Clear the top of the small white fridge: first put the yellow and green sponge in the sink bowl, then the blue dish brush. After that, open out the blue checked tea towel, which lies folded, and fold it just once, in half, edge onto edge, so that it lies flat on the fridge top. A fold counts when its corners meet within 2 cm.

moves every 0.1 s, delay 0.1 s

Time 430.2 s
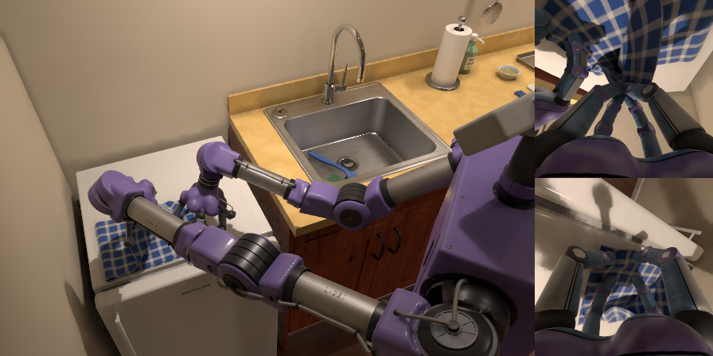C544 R444766460473592471404472501051t500466678i535500679m500536679r464500679 L410742467502582557433544440000t500509679i509499681m498491680r486497679

hold
Rt500503501i494500500m500494500r505499500
R501503501
R502504502t500504501i494500500m500494500r505500500
R503504503t500504501i494500500m500494500r505500500
R504504503t500504501i494500500m500494500r505500500
R504504503t500504501i494500500m500494500r505499500
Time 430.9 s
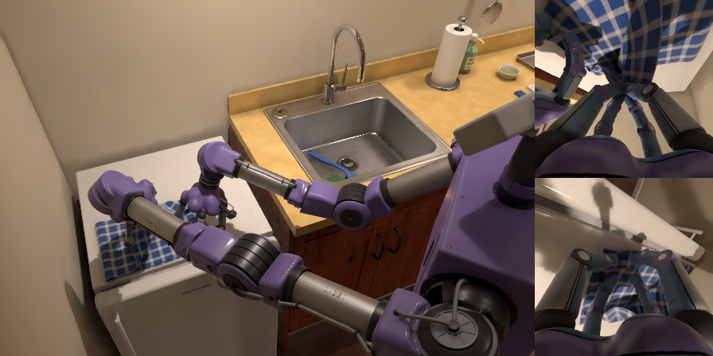C544 R445767461472592471404471501037t500472678i529500679m500529679r470501679 L410741467502582557433544440000t500509679i509499681m498491680r486497679

R503504503t500504500i494500499m500494499r505499500
R503504504t500503500i494500499m500494499r505499500
R503505503t500503501i494500500m500494500r505499500
R502504502t500502501i495500500m500495500r504498500
Rt500502502i495500500m500495500r504498501
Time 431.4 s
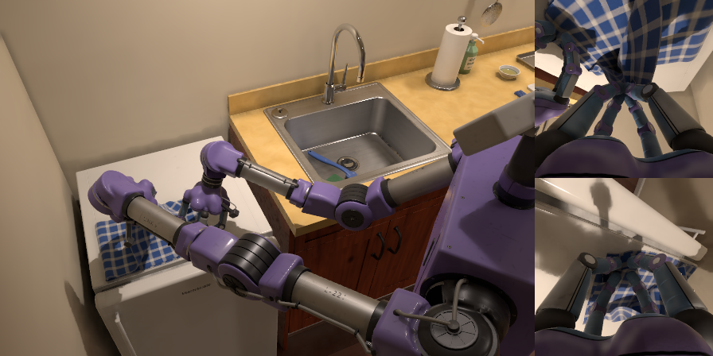C544 R447768463472591471404471501018t500483677i519500679m500520679r479502678 L410741467502582557433544440000t500509679i509499681m498491680r486497679

R501503500t500502501i494500499m500494499r504498500
Rt500502501i494500500m500495500r505498500
Rt500503501i495500500m500495500r505498500
Rt500503501i494500500m500495500r505498500
Rt500504501i492499499m500494500r506498500
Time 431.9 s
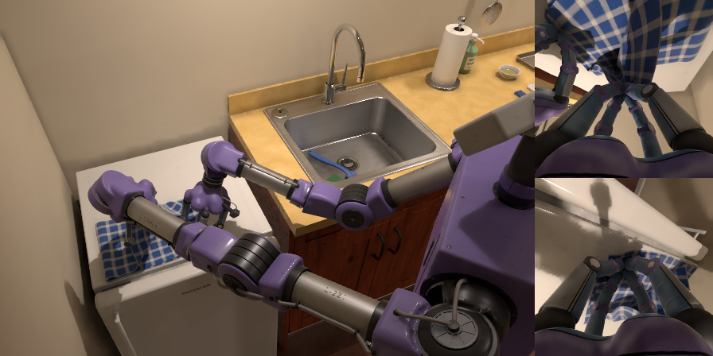C544 R447768463472592471404471501007t500487679i515501681m500514680r483502680 L410741467502582557433544440000t500509679i509499681m498491680r486497679

Rt500505500m500493499r501498499
Rt500506499i495499497m500491500
R500503499t500501499m500490499
R500496500t500503498i490501495r505497498
R500489501t500510494i480501490m501484489r516497492
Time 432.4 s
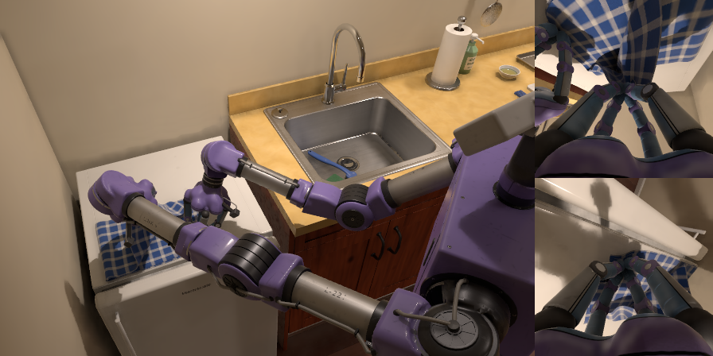C544 R447768463472592471404471501000t500490680i514499681m499509683r482503680 L410741467502582557433544440000t500509679i509499681m498491680r486497679

R500483502t500519489i471501483m501475480r526498485
R500480502t500523485i466501476m501468473r532498478
R500481502m502468475r531498479
R500485501
R500491501m502468476
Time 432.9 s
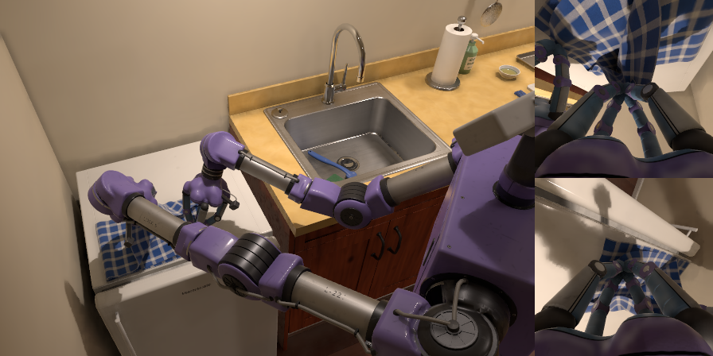C544 R447759464472592471404471501000t500490679i509501680m498508680r485502679 L410742467502582557433544440000t500509679i509499681m498491680r486497679

hold
hold
hold
hold
R500494499501496501500 L497496498499501502500
R501486499503492503500 L494492496499502503500
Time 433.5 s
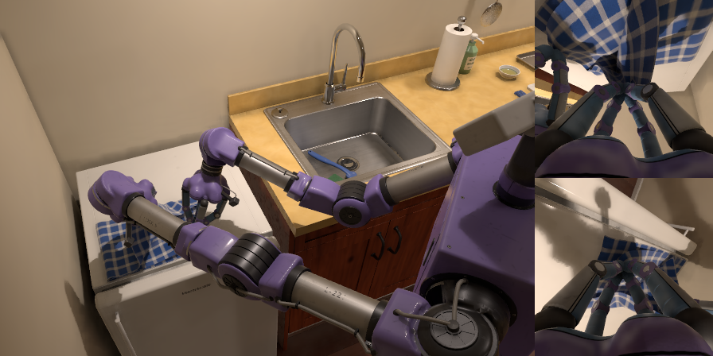C544 R447757464472592471404471501000t500490679i509501680m498508680r485502679 L410742467502582557433544440000t500509679i509499681m498491680r486497679

R503479499504489504500 L492487493498502504500
R504475499505486505500i468499477 L490485491498503506500
R504471499506485506500 L488482490498503507500
R505469500507485506500 L488480489498503507500
R506467502507485506500 L487478488498503506500
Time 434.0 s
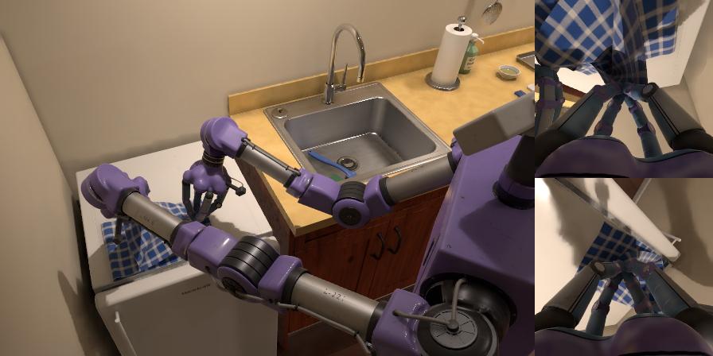C544 R448746464471591472409464479000t500490679i509501680m498508680r485502679 L405735463497584555427535442000t500509679i509499681m498491680r486497679

R507466504508485507500 L487477487498503506500
R507465505508485507500 L486474486499502506500
R508465505508486507500 L488474486499502506500
R508465505508487508500 L488474486499502506500
R510465505509487509500 L489473487499501506500
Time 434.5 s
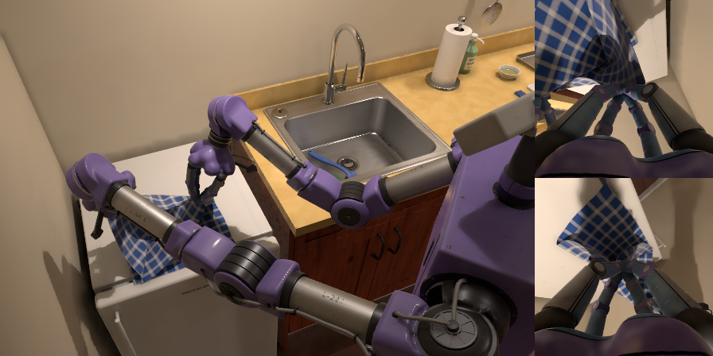C544 R452727466465591477424458450000t500490679i509501680m497508680r485502679 L398722456489584553421525444000t500509679i509499681m498491680r486497679

R511465505509487509500 L489472487499501506500
R511466505509488509500 L490472488499501506500
R511468505509489510500 L491471489500501505500
R512468505510489510500 L492471491500501505500
R512469506511490510500 L494471492500501505500
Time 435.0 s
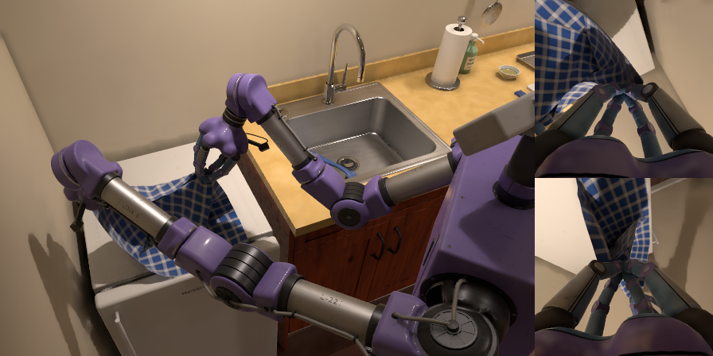C544 R457709469453587483446457428000t500490679i509501680m497508680r484502679 L392707449481583552417515446000t500509679i509499681m498491680r486497679

R512468505511490511500 L495471493500501505500
R513469504511491511500 L496470493501501504500
R514469505511491511500 L498469494501501504500
R513468504511491510500 L500469494501502504500
R513468504512492510500 L501468496501502504500
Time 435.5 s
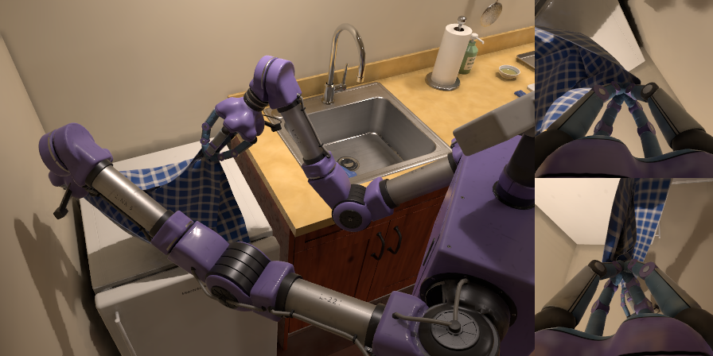C544 R464691472439578491469465412000t500491679i508501680m497508680r484502679 L390691445475581553415509447000t500509679i509499681m498491680r486497679

R512467504513493510500 L503467496501503503500
R512466503513493509500 L505466497501503503500
R512465503514493509500 L505466498501503503500
R512464503514493509500 L506465498502504503500
R512463503515494509500 L507463498502505503500
